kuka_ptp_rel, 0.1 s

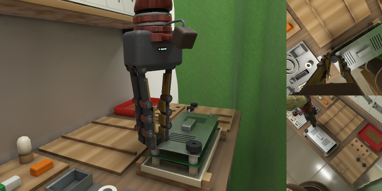R joints 9 24 33 83 0 40 60, 625 -95 904, -1 0 -100, -93 -36 1, 24. Torso joints 255. Camera 705 248 1056, -16 -96 -22, -98 18 -3

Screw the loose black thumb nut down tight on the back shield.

PTP_REL {A1 0.00, A2 0.00, A3 0.00, A4 0.01, A5 0.01, A6 -0.01, A7 11.83}
GRIP(21.6)
